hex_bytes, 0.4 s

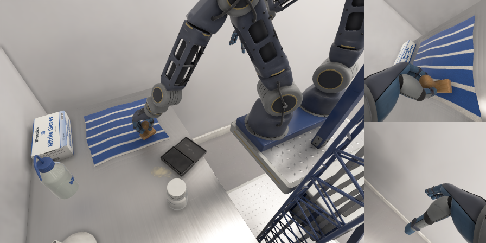R 255 456 945, 0 100 0, -42 0 91, 81, tips 13 -10 103, 18 89 104, 3 89 105, -11 90 102. L -158 576 535, 0 100 0, 97 0 -23, 14, tips 13 -22 105, 18 -53 105, 3 -45 106, -10 -44 102. Camera 646, -2 71 70, 100 2 0

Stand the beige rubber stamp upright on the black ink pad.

7FE7FC7FD80080080100080080080080080080080080080080080080073C97364E80E801BC8FFF80D7517D67FB8677E57FF8097EB800800800
